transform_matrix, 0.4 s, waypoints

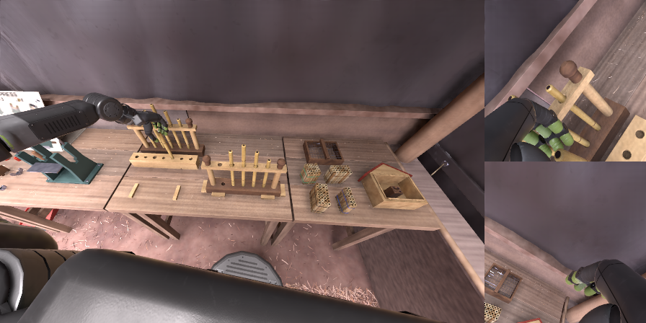R 411 -393 631, 1 0 -100, 100 0 1, 96, tips 15 -12 123, 21 106 124, 4 106 125, -13 107 122, -28 104 102. L 496 437 206, 0 0 -100, -96 27 0, 31, tips 15 -24 124, 21 -70 125, 4 -70 125, -13 -71 122, -28 -73 109. Base. Head 10 52. Camera 65 14 672, 60 11 -79, 17 -98 0
right matrix: 0.001 1.000 0.005 0.411 1.000 -0.001 0.001 -0.393 0.001 0.005 -1.000 0.631; gripper: 0.096; thumb: 0.015 -0.012 0.123; index: 0.021 0.106 0.124; middle: 0.004 0.106 0.125; ring: -0.013 0.107 0.122; little: -0.028 0.104 0.102
left matrix: -0.272 -0.962 0.003 0.496 -0.962 0.272 0.003 0.437 -0.004 -0.002 -1.000 0.206; gripper: 0.031; thumb: 0.015 -0.024 0.124; index: 0.021 -0.070 0.125; middle: 0.004 -0.070 0.125; ring: -0.013 -0.071 0.122; little: -0.028 -0.073 0.109
base: 0.000 0.000 0.000
head: 0.175 0.908

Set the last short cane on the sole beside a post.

right matrix: 0.001 1.000 0.005 0.411 1.000 -0.001 0.002 -0.393 0.002 0.005 -1.000 0.631
left gripper: 0.014; thumb: 0.015 -0.034 0.124; index: 0.022 -0.062 0.123; middle: 0.004 -0.062 0.122; ring: -0.013 -0.070 0.122
